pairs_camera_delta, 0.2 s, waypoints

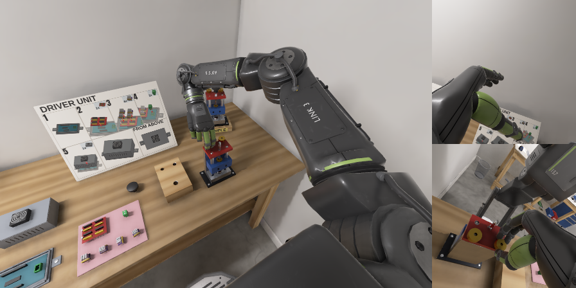R -29 -5 574, 4 78 63, 32 59 -75, 16, tips 15 31 124, 25 62 125, 6 61 125, -10 41 57, -22 42 51. L -348 -128 90, 25 -33 91, 83 55 -3, 96, tips 15 12 123, 21 -106 124, 4 -106 125, -13 -107 122, -28 -104 102. Base. Head -29 45. Camera 582, 0 -70 -71

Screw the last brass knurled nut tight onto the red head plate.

R: position x=+2 y=+1 z=-1 rotation rx=-0.2 ry=+39.1 rz=+39.7 grip=-15 thumb thumb_x=+4 thumb_y=+27 thumb_z=-10 index index_x=-3 index_y=-13 index_z=-5 middle middle_x=+0 middle_y=-12 middle_z=-6 ring ring_x=-1 ring_y=+2 ring_z=-1 little little_x=+1 little_y=-1 little_z=+1 | L: position x=+0 y=+0 z=+0 rotation rx=+0.0 ry=+0.0 rz=+0.1 | base forward=+0 left=+0 turn_left=+0.0
